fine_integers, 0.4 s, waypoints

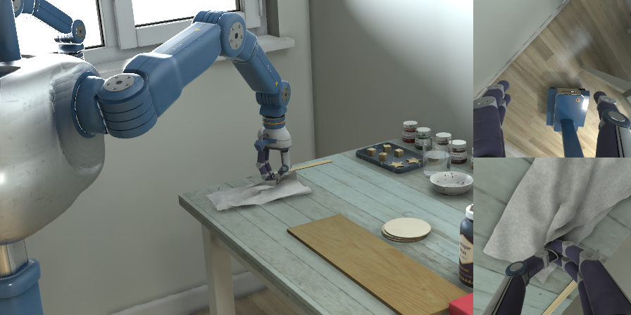R 643 -337 26, 1 5 -100, 23 97 5, 0, tips 0 -3 146, 12 6 147, -12 5 147. L 659 225 187, 0 0 -100, 0 -100 0, 126, tips 0 75 145, 12 -74 147, -12 -74 147. Camera -1117 -874 759, 88 32 -34, 31 -95 -8
64347,-33745,2594,3563,31114,757,0,0,-289,14615,1151,572,14718,-1152,496,14739,65909,22511,18651,-31399,-16,38,12610,0,7515,14544,1151,-7409,14653,-1152,-7409,14653

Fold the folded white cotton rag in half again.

64286,-33733,2206,4632,30965,882,5,0,993,13987,1151,-392,14322,-1152,-471,14336,65921,22527,18652,-31401,-16,9,12610,0,7515,14544,1152,-7409,14653,-1151,-7409,14653
